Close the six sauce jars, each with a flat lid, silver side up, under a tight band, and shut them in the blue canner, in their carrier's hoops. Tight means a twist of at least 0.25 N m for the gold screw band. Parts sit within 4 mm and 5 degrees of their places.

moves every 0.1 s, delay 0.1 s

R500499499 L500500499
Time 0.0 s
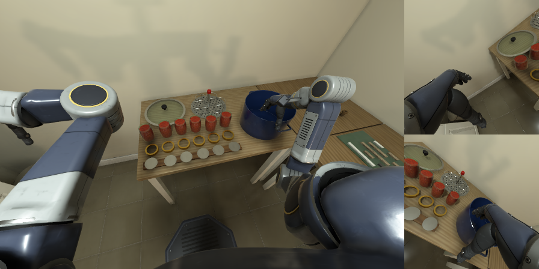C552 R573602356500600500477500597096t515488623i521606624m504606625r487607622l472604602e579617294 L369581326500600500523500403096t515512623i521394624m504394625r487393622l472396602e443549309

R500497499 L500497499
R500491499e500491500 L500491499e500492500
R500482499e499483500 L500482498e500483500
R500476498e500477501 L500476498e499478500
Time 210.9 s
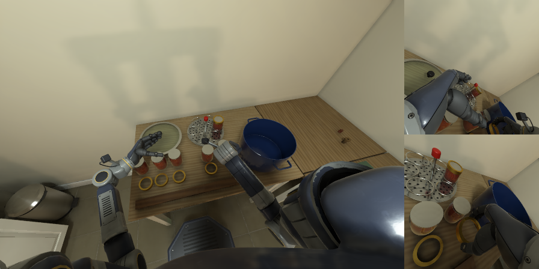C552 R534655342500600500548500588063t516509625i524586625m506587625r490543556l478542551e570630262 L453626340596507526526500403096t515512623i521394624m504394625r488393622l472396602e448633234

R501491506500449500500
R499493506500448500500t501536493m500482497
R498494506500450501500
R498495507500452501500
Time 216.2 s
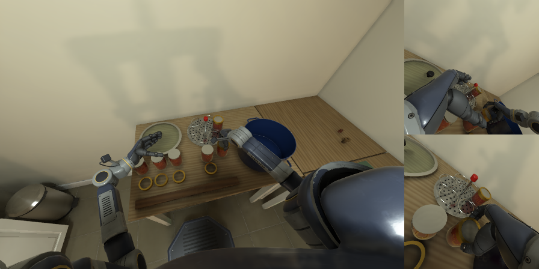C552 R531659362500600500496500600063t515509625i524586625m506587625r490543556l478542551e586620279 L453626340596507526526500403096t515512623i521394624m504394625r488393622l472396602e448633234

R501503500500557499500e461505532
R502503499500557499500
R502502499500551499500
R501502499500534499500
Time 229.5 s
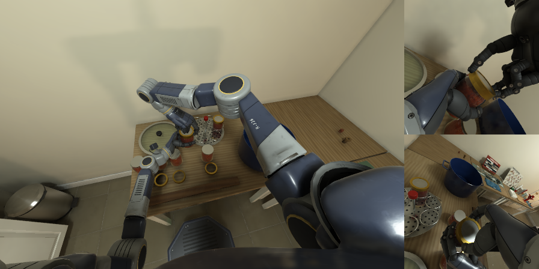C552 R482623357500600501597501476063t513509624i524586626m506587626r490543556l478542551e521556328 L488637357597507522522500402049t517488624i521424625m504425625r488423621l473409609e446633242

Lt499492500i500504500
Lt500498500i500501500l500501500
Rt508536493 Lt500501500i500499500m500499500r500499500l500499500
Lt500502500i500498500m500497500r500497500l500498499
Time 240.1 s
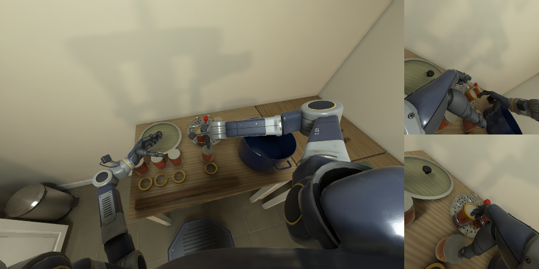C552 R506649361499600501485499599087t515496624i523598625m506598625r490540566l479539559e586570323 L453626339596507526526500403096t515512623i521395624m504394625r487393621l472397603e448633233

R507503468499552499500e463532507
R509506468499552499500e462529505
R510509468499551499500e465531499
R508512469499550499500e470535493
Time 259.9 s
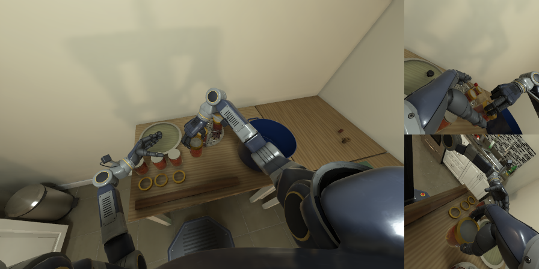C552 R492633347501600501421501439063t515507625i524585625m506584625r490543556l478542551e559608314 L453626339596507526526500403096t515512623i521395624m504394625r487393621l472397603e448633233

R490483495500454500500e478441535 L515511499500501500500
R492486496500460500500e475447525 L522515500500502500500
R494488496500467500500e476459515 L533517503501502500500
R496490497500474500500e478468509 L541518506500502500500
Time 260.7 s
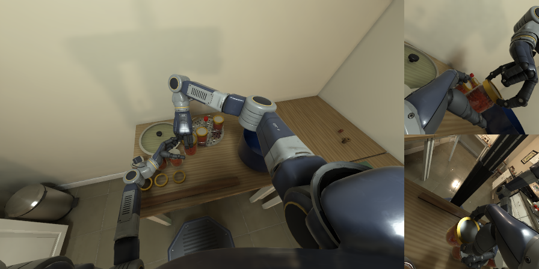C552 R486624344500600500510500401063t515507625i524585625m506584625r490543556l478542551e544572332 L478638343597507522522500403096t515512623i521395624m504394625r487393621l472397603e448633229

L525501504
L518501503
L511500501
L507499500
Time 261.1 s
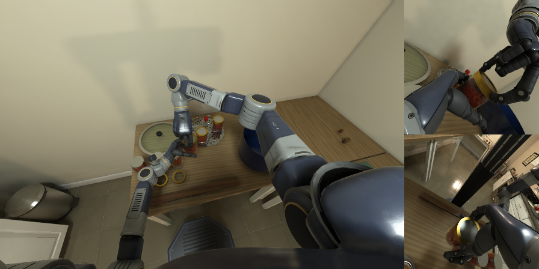C552 R486623344500600500511500401063t515507625i524585625m506584625r490543556l478542551e543572332 L489639345597507522523500403096t515512623i521395624m504394625r487393621l472397603e447633230

hold
L501499499
hold
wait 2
Lt500495501i500505501m500505500r500506500l500504502
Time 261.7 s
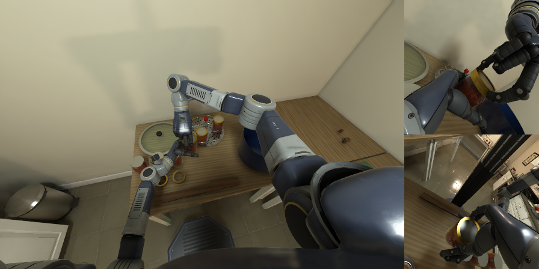C552 R486623344500600500511500401063t515507625i524585625m506584625r490543556l478542551e543572332 L491639345597507523523500403096t515512623i521395624m504394625r487393621l472397603e446633230

L500499499
Lt499494501m500505500r500506500l500505502
Lt499493501i501496499m500505500r500506500l499505502
R501499499 Lt500494500m500505500r500506500l499505502
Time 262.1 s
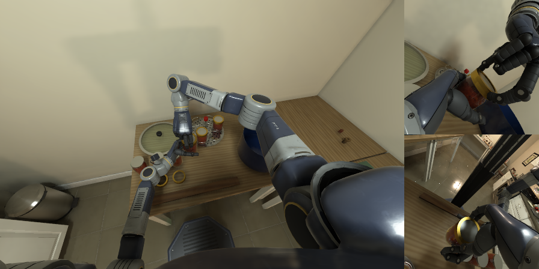C552 R486623344500600500511500401063t515507625i524585625m506585625r490543556l478542551e543572332 L491638346597507523523500403090t515506624i520402626m504400625r487400621l473405607e446633231

Lt500495500m500505500r500506500l499501501
Lt500496500m500505500r500506500
Lt500495500m500505500r500506500
Lm500505500r500506500
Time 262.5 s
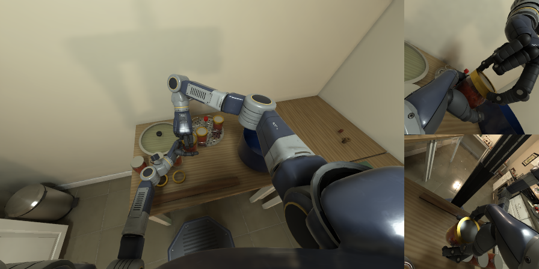C552 R486624344500600500511500401063t515507625i524585625m506584625r490543556l478542551e543572332 L491638346597507522523500403083t515499625i521396625m504406625r487408621l472408608e446633231

Lt500496500m500505500r500506500
Lt500496500m500505500r500505500
Lt500496500m500505500r500505500
Lt500496500m500505500r500505500
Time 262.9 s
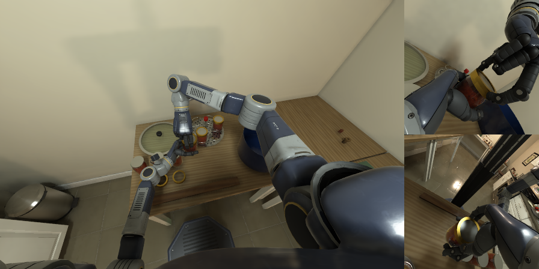C552 R486624344500600500511500401063t515507625i524585625m506584625r490543556l478542551e543572332 L491638346597507523523500403074t515493625i521396625m504413625r487416621l472407608e446633230

Lt500496500m500505500r500505500
Lt500496500m500505500r500505500
Lm500505500r500499500
Lt500502500m500505500r500499500
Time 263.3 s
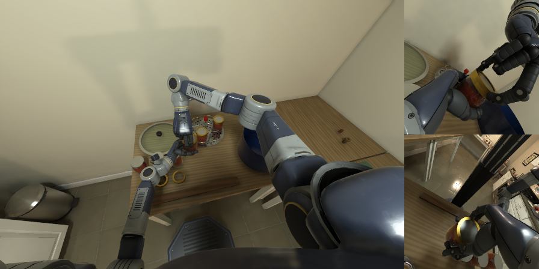C552 R486624344500600500511500401063t515507625i524585625m506584625r490543556l478542551e543572332 L491638346597507523523500403068t515490624i521396625m504419625r487419621l472407608e446633230

R500498499500502500500 Lt500502500m500505500
R500498499501514500500e511495502 Lt500499500m501500500r500496500l500503501
R501498499501528500500e525497502 Lt500492500i499503501m500501499
R501498500501541501500 Lt501486499i499507502m500502499l500504501
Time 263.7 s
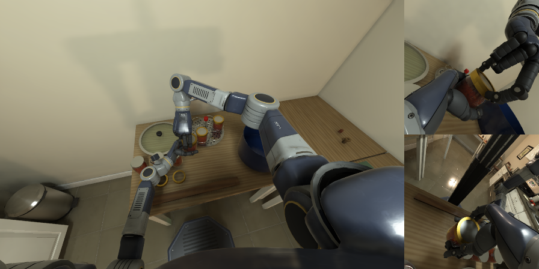C552 R486623344501600500497500400063t515507625i524585625m506585625r490543556l478542551e546571332 L491638346597507523523500403067t515491625i521396625m504421626r487415621l472408608e447633230

R501499500501551501500 Lt501484498i499508502m500504499r500501500
R501498499500556501500t504537493m501484497 L500499499t501487499m500505499l501504501
R501498499500556501500e552515484 Lt500487499i500504501m500508499r500502500l501504501
R501498499500556500500 Lr500502500
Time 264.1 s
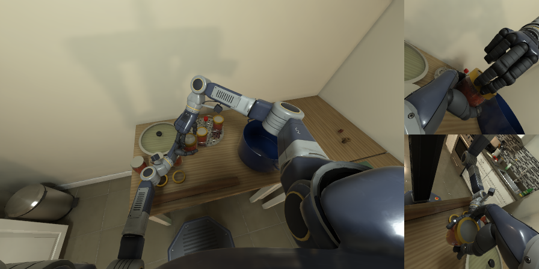C552 R485624345500600500428500430063t514507624i524585625m506585625r490543556l478542551e565577329 L491638345597507522522500403058t515485624i520404627m504421625r487415621l472410609e446633230

R501499499500555500500e542504482 Lr500502500
R500499499501550501500 Ll500503501
R500498499501544501500e523489491 Lm500506498r500499500
R500498499500542500500e515481497 Lr500499500
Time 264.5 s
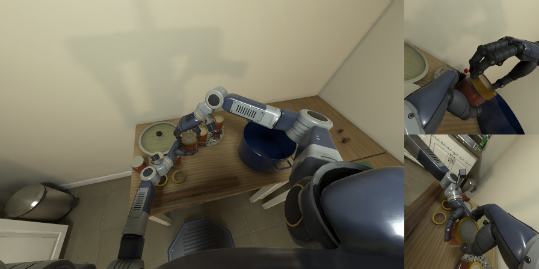C552 R486624345500600500400500501063t515507625i524585625m507585625r490543556l478542551e583579322 L491638346597507522522500403059t515486624i520402627m504422626r487417621l472411609e446633231

R500498499500541500500
R500499498501540500500
R500499498501541500500
R500498498501544500500
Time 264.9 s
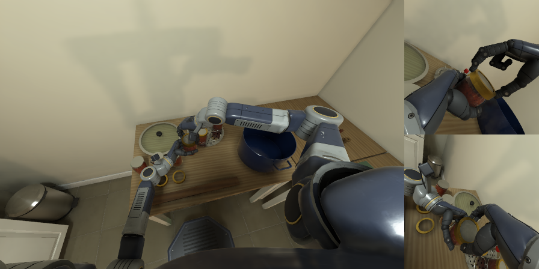C552 R486624345500600500419500558063t515507625i524585625m507585625r490543556l478542551e586575321 L491639346597507522523500403059t515486624i520403627m504422625r487416621l472411609e446633231

R500498498501547500500e468508514
R500498498500551500500
R499498499500554500500e446511515 L499499499500500500500
R499499499501556500500
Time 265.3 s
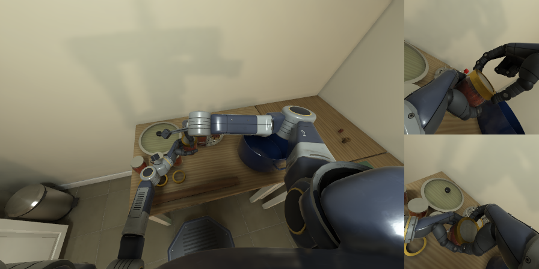C552 R486624345499600499479501598063t515507625i524585625m507585625r490543556l478542551e573579326 L491638346597507523523500403059t515486624i520403627m504422625r487416621l472411609e446633231

R500499498501556499500e441496510
R501499497500556499500e447472512
R500498497501556499500t505537493e450456510
R500498498501555499500e455453505 Lt499486498i501502500m501506499r500501500l501502500
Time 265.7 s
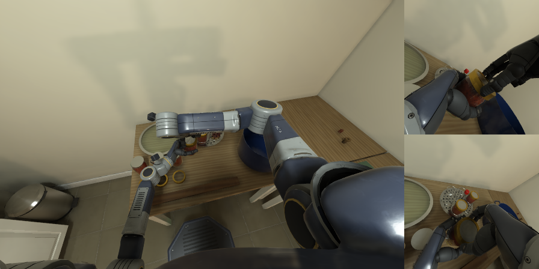C552 R486624345499600500568501574063t516507625i524585625m507585625r490543556l478542551e545571332 L491639346597507522523500403059t515486624i520403627m504422625r487416621l472411609e446633231

R500498498500554499500e462459500
R501498498500548500500e472471498
R501498499500538500500t502537493m499485497e482483498 Lt500488499l500504501
R501498499500521500500
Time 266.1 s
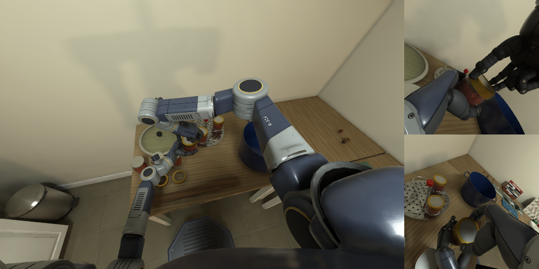C552 R486624344499600500598500518063t516507624i524585625m507584625r490543556l478542551e534559332 L491639345597507522522500402055t514484624i521404627m504423626r487417621l472410608e447633231

hold
hold
Lt500493499m500503499r500499500l500503501
Lt500498500m500501500r500499500l500501500
Lt500501500i500499500m500499500l500499500
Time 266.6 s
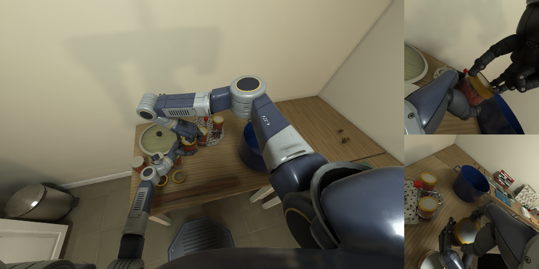C552 R486624345499600500600501506063t514507624i524585625m506584625r490543556l478542551e532558332 L491638345597507522522500402055t515484624i521404627m504424626r487417621l472411609e446633231

Lt500502500i500497500m500497500r500498500l500497500
Lt500502500i500496499m500496499r500496500
R501498498 Lt500504500i500496499m500495499r500494500
Lt501518501i500495499m500480500r500487500l501493497
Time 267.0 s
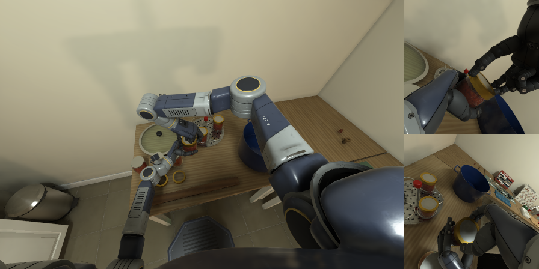C552 R486624344500600500600500506063t517507625i523585625m506584625r490543556l478542551e532558332 L491638346597507522522500403062t514488624i521401626m504421626r487414621l472408608e447633231

Lt501526499i500495499m500475500r500481500l500487493
Lm500480500
Lt500508498i500498499m500491499
Ll499497498
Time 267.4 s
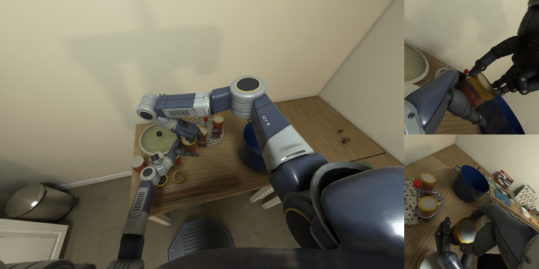C552 R486624344500600500600500506063t517507625i523585625m506584625r490543556l478542551e532558332 L491638346597507523523500403096t515512623i521396625m504396626r487395622l473399604e447633231

hold
Rt501537493i498480498 Lt500499500
hold
hold
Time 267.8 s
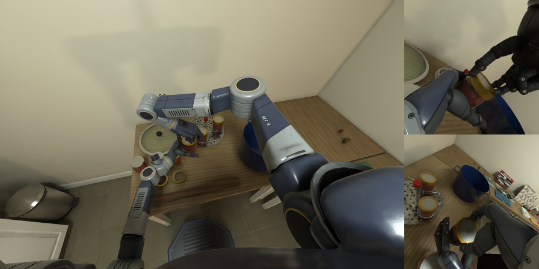C552 R486624344500600500600500506063t517507625i523585625m506584625r490543556l478542551e532558332 L491638346597507523523500403096t515512623i521395624m504394625r487393622l473399604e447633231

hold
hold
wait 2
Rt500537493
hold
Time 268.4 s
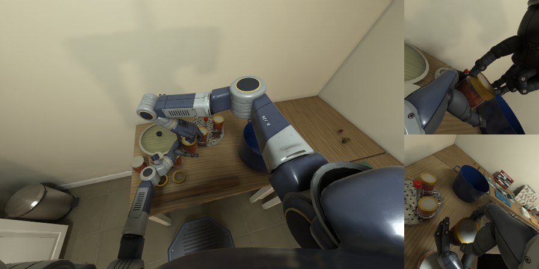C552 R486624344500600500600500506063t516507625i523585625m506584625r490543556l478542551e532558332 L491638346597507523523500403096t515512623i521395624m504394625r487393622l473399604e447633231

hold
hold
hold
hold
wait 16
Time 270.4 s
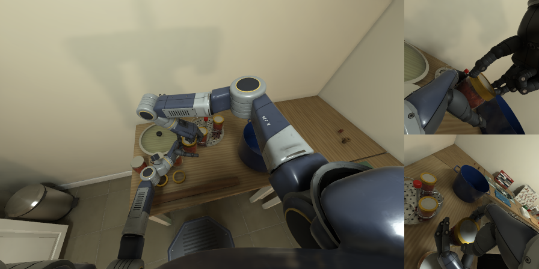C552 R486624344500600500600500506063t514507624i523585625m506585625r490543556l478542551e532558332 L491638346597507523523500403096t515512623i521395624m504394625r487393622l472398603e447633231

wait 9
R501498499500498500500e498495500
R501498499500487500500e498479499
R501498499500474500500e502473499
R501498499500462500500
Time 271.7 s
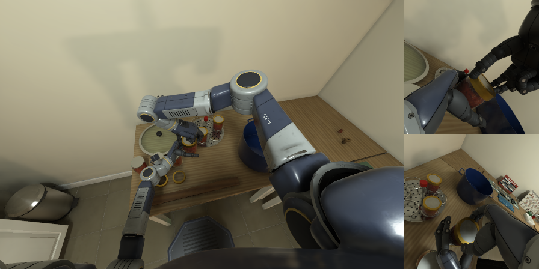C552 R486624344500600500598500520063t514507624i523585625m506585625r490543556l478542551e532554332 L491638346597507522523500403096t515512623i521395624m504394625r487393622l472398603e447633230

R501497500500455500500e517481501
R502498500500452500500
R502498500500451500500e527482500
R500498500500452500500
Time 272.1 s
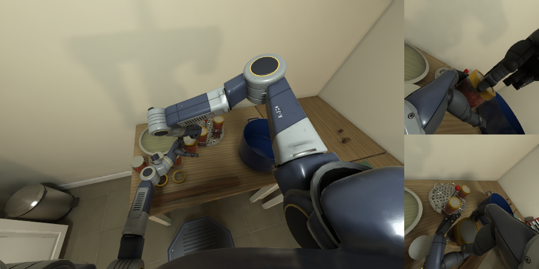C552 R487624345500600500562500578063t514507624i523585625m506585625r490543556l478542551e539545332 L491638346597507523523500403096t515512623i521395624m504394625r487393622l472397603e447633231

R500498499500452500500e535483497
R500498499500452500500
R500497500500452501500e544488492
R500497500500452501500e545488489
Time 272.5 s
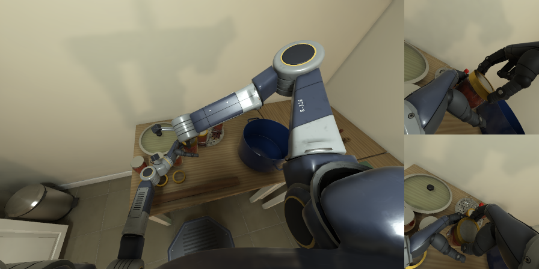C552 R486624345501600500493500600063t514507624i523585625m506584625r490543556l478542551e555538331 L491638346597507523523500403096t515512623i521395624m504394625r487393622l472397603e446633231

R500498500500453501500e540490488
R500498499500461501500
R499497500500472501500
R498497500500483501500e512502496
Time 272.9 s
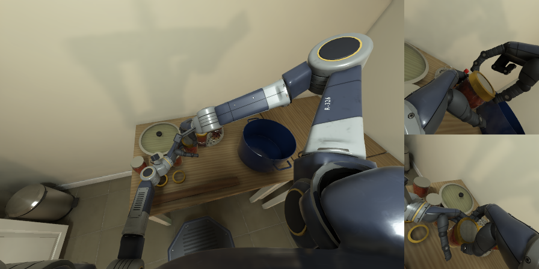C552 R486625345501600500434501575063t514507624i523585625m506584625r490543556l478542551e571534326 L490639346597507523523500403096t515512623i521395624m504394625r487393622l472397603e446633231

R498497500500491501500
hold
R500498499
hold
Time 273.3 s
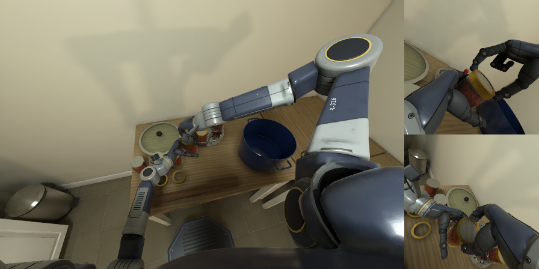C552 R486624345500600500425500567063t514507624i523585625m506585625r490543556l478542551e574534325 L491638346597507523523500403096t515512623i521395624m504394625r487393622l472397603e446633231

hold
hold
hold
hold
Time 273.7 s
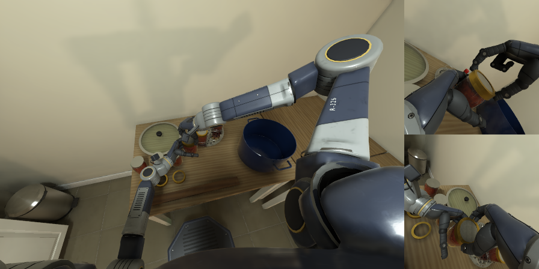C552 R486624345500600500426500567063t514507624i523585625m506585625r490543556l478542551e575534325 L490638346597507523523500403096t515512623i521395624m504394625r487393622l472397603e446633231

R499499498t504537494i499480498m500484497
R499499498500499500500
hold
hold
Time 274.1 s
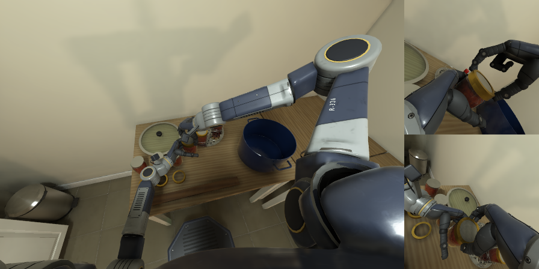C552 R486624345500600500425500566063t515507625i523585625m506584625r490543556l478542551e574534325 L490638346597507523523500403096t515512623i521395624m504394625r487393622l472397603e446633231

hold
R500498498
hold
hold
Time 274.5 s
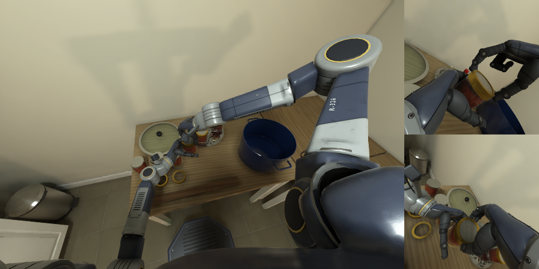C552 R486624345500600500425500566063t515507625i523585625m506584625r490543556l478542551e574534325 L490638346597507523523500403096t515512623i521395624m504394625r487393622l472397603e446633231

hold
hold
Rt502537493
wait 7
L499499499t500492501i500506501m500504500r500503500l500503502
L499499500t500489501i500509501m500505500r500505500l500504502
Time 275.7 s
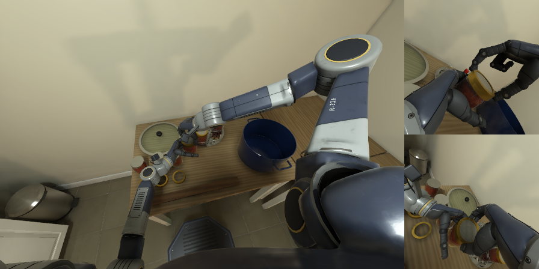C552 R486624345500600500425500566063t515507625i523585625m506584625r490543556l478542551e574534325 L491638346597507523523500403096t515512623i521395624m504394625r487393622l472397603e446633231

L499499500t500490501i500508501m500505500r500505500l500504502
Lt500492500i500506500m500505500r500505500l500505502
Lt500493500i500506500m500505500r500505500l500505502
Lt500493500i500506500m500505500r500505500l500505502
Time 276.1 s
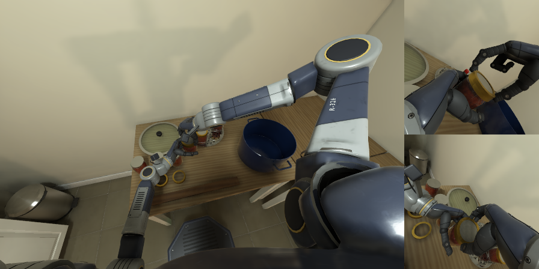C552 R486624345500600500425500566063t515507625i523585625m506584625r490543556l478542551e574534325 L490638346597507523523500403083t515500624i521405625m504400625r487399622l473404607e446633231

Lt500493500i500506500m500505500r500505500
Lt500493500i500506500m500505500r500505500l499499500
Lt500494500i500506500m500505500r500505500
Lt500500501i500506500m500505500r500505500
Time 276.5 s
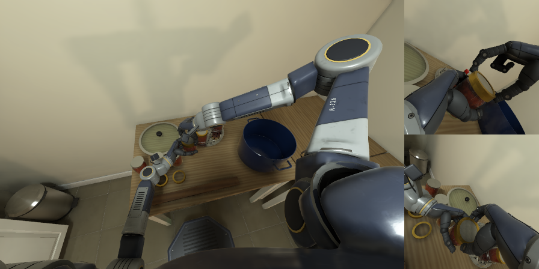C552 R486624345500600500425500566063t515507625i523585625m506584625r490543556l478542551e574534325 L490638346597507523523500403067t515492624i521413625m504406625r487406622l473410609e446633231

Li500506500m500505500r500505500
Li500505500m500505500r500505500
Lt500501500i500505500m500505500r500505500
Lt500502499i499500500m500505500r500505500
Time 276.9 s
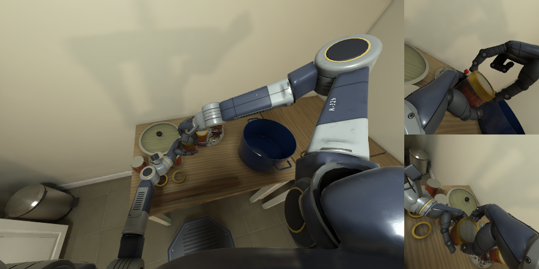C552 R486624345500600500425500566063t515507625i523585625m506584625r490543556l478542551e574534325 L490638346597507523523500403061t515492625i521419625m504413625r487412622l472408608e446633231

Lt500502500i500499500m500505500r500505500
Lm500505500r500505500
Lm500505500r500505500
R500498499500503500500 Lm500505500r500505500
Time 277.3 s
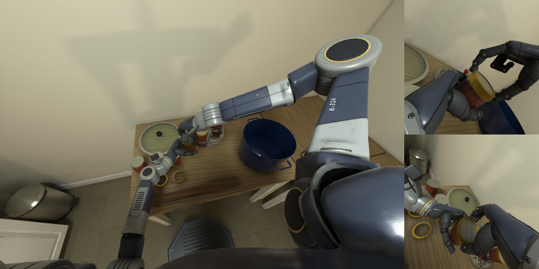C552 R486624345500600500425500566063t515507625i523585625m506584625r490543556l478542551e574534325 L490638346597507523523500403060t515494625i521419625m504419625r487418622l472408608e446633231

R500498498500514500500 Lt500501500m500505500r500499500
R500499498501527500500 Lm500505500
R501499498501541499500e474516513 Lm500505500r500498500
R500498498500549500500e460514514 Lt501495500i500503500m500501500r500501500
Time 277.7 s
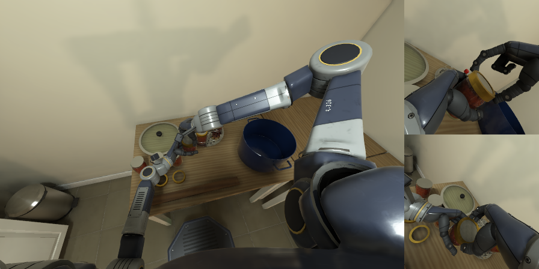C552 R486624345500600500441500581063t515507625i523585625m506585625r490543556l478542551e572538327 L490638346597507522522500403059t514495625i521419625m504424625r487419622l472408608e446633231

R499498499500547500500e456510511 Lt501488500i500506500m500501499
R500498499501539499500 Lt501483499i500508499m500501499r500502500l500501500
R501498498501523499500 Lt500487499m500504498r500502500l500502501
Lt500486499i499511499m500509498r500502500l500505501
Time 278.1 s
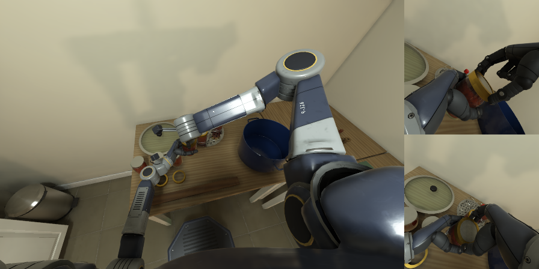C552 R486624345499600500504500600062t512507624i524585625m506585625r490543556l478542551e557543332 L490638346597507522522500403051t515489624i521422625m504425625r487420622l472408608e447633231

R502498499500502499500 Lr500502500l500505502
Lr500502500
Rt508536493m500483496 Li500509499r500502500
R500499499500503500500 Lt500486499i500508499m500506498r500502500l501502500
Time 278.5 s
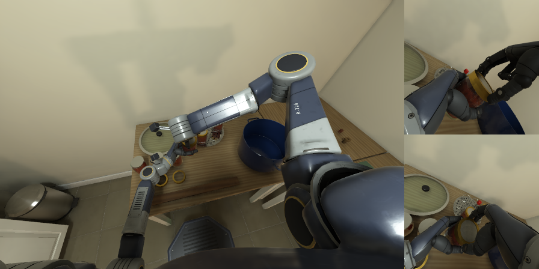C552 R486624345500600500511500599062t511508624i525585625m506585625r490543556l478542551e554544332 L490638346597507522522500402048t515489624i521424625m504428625r487422622l472410609e446633231

R501499499500513500500e489503501
R501498499501526500500t509537493i497480497
R500498498501539500500e466512501 Lt498485499m500504499r500502500l501500500
R499499498500548500500t512537494
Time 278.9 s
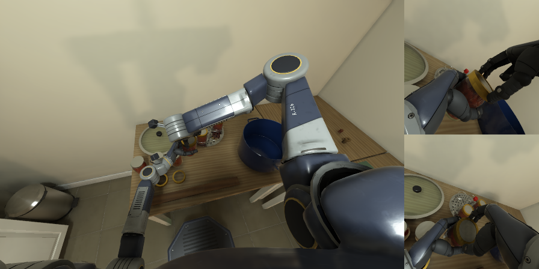C552 R486624345500600500530500595062t510507624i525585625m506584625r490543556l478542551e550546333 L490639346597507522522500402048t516490624i521425625m504429625r487424622l472411609e446633231

R499500498500551499500t506535492i498480497m499482496e465510498 Lr500502499
R500500498500551499500t508530494i498483497m499486497e462491493 Lt498488500r500503499
R500499500501551500500t509522497i499487499m500495500e466484491
R499499500501550501500t514514499i498492499m501501501e473491492
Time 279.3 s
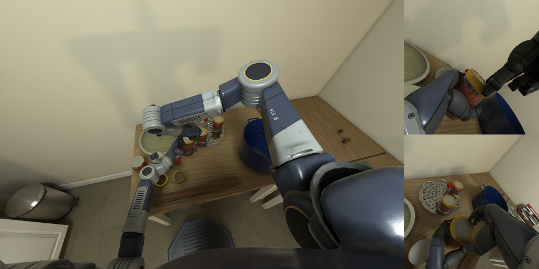C552 R486624343501600500586499551044t505516623i524578625m505573623r490543556l478542551e534547331 L490639346597507522522498402045t516486624i520422625m504431625r487426621l472410609e447633232

R499499502501539501500t512505501i499496500e482495494 Lt497490499
R500500504501528501500t513498502i499499500m500505501e489497496
R501501504501523501500t513503501i500494500m500496500e487491494
R502501503500517500500t512504501i500494500m500496500r500499501l501499501e485487492
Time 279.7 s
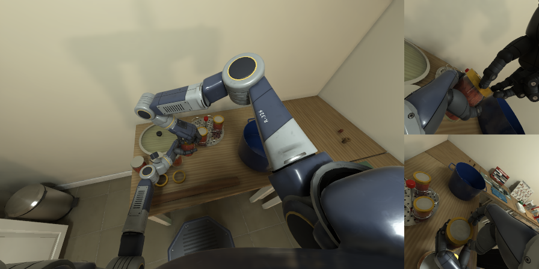C552 R486624343501600500600499495039t503520623i523575625m506574624r490543556l478542551e526544329 L490639347597507522522498402045t516485624i519420625m504431625r488428621l473410609e447633232

Rt513504501m500497500r500499503l501499503
Ri499496500r500499504l501499503
R502501504501501501500t513503502m500501501r500499504l500499503 Lt497491499i502513499m501501499l499501500
R502501504t513502502r500499503l500499503
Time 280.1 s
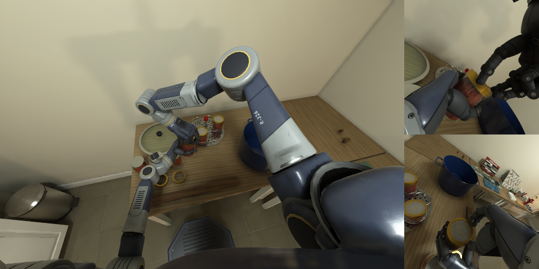C552 R486623343501600499598499481038t502519623i524574626m506570624r490542559l479541553e523540327 L490639347597507521522498402045t515485624i519420625m504431625r488428621l473409609e447633232

Rr500499503l500499503 Lt497484498i502516498m501503499r500502500l500502501
Ri500497499m500501500 Lt497482498i502517498m500503499l500501500
Rr500499502l501500502 Li502518498
Rt509506500 Lt500482498i501515499m500504499r500502500l500502501
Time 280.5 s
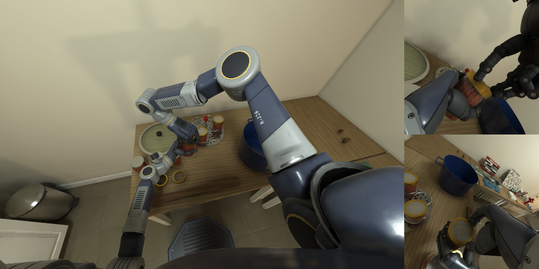C552 R485623343500600499598500480044t505514624i524574626m506573626r490541563l478540557e523540326 L490639346597507522522498402044t513485623i520422624m504431625r487429621l472410609e447633232

Ll500503501
Rr500500501
Rt507505500
R502502500t504502500m500499500e498497498 Lt502482498m500503499r500502500
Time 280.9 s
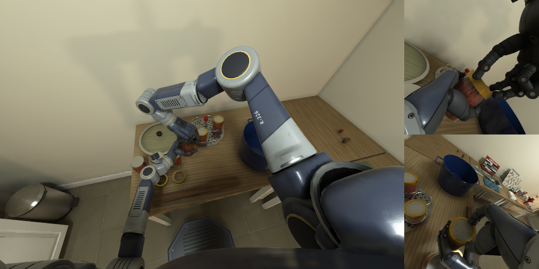C552 R485623343500600499598500480043t507514624i524571625m506575626r490540564l479540558e523540327 L490639346597507522522499402044t512485623i521421625m504431625r487430621l472411609e447633232

R501501498t500500501m500501500r500500499e495493496
R501500497t500499500i500502500m500502500e497495497
R501500498t500498500i500504500m500504500e497498498
R501497499t501496500i500505500m500504500e499498499
